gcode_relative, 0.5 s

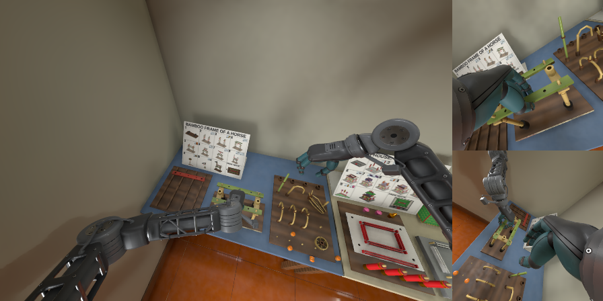R 536 -252 419, 0 -1 -100, 24 97 -1, 36, tips 15 21 124, 24 73 126, 7 72 126, -10 40 66. L 490 -28 175, 2 -5 -100, -99 12 -3, 16, tips 14 -30 125, 24 -61 126, 6 -62 125, -10 -42 58. Base. Camera 237 7 855, 64 6 -76, 9 -100 0

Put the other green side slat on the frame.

T1 G91 G1 X0.0 Y0.0 Z0.0 A0.0 B0.0 C0.0 S35.8
T2 G91 G1 X0.0 Y0.0 Z0.0 A0.0 B0.0 C0.0 S33.9
T2 M100 (thumb) -1.0 16.2 2.1
T2 M100 (index) 1.2 -16.4 0.9
T2 M100 (middle) 0.2 -10.8 0.9
T2 M100 (ring) 0.0 1.0 3.6
